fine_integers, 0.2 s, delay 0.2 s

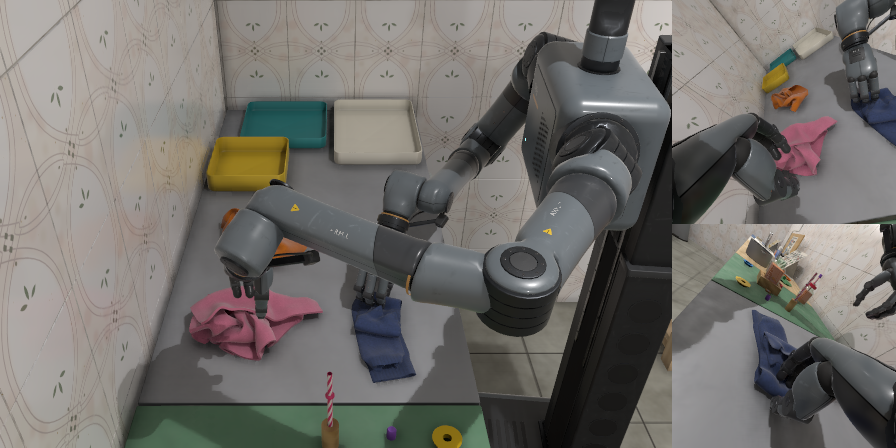R 391 88 840, 5 11 -99, 37 92 12, 22, tips 17 28 124, 25 67 124, 6 66 124, -14 67 121. L 591 301 1003, 0 -1 -100, -34 94 -1, 36, tips 17 -21 123, 26 -73 125, 6 -73 125, -15 -73 121. Base. Camera 379 1099 1734, 8 -81 -58, -99 -10 0
39134,8816,84003,5910,30559,1885,2224,1686,2750,12382,2533,6689,12440,560,6559,12385,-1438,6706,12084,59121,30073,100303,5430,-30932,89,3575,1673,-2092,12330,2590,-7301,12479,560,-7332,12456,-1492,-7305,12095,0,0,0

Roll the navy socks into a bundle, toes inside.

39298,9312,83790,5919,30580,1823,893,1685,3504,12386,2499,6021,12508,560,5831,12513,-1407,5870,12086,59164,30112,100265,5428,-30926,94,3557,1670,-2066,12332,2603,-7244,12499,560,-7349,12461,-1473,-7293,12100,0,0,1
